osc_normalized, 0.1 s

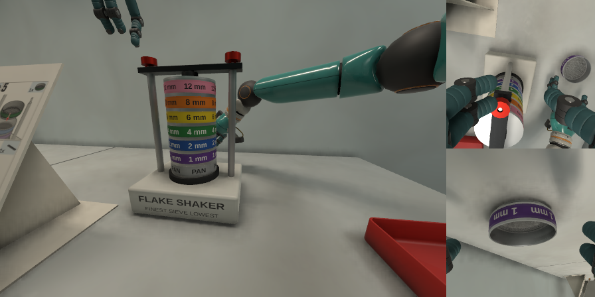R 720 -116 70, 49 46 -74, -68 74 1, 116, tips 0 -67 145, 12 66 147, -12 66 147. L 598 71 359, 0 -2 -100, 95 -33 1, 44, tips 0 31 146, 12 -30 146, -12 -30 146. Base. Head -16 14. Camera 191 -26 200, 93 -27 -25, -28 -96 0

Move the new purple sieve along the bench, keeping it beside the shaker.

[0.013, 0.019, -0.006, -0.003, -0.004, 0.007, -0.85, 0.000, 0.000, 0.000, 0.000, 0.000, 0.000, 0.000, 0.000, 0.000, 0.000, 0.000, 0.000, 0.000, 0.000, 0.000, 0.29, 0.000, 0.000, 0.000, 0.000, 0.000, 0.000, 0.000, 0.000, 0.000, 0.000, 0.000, 0.000, 0.000, 0.000]
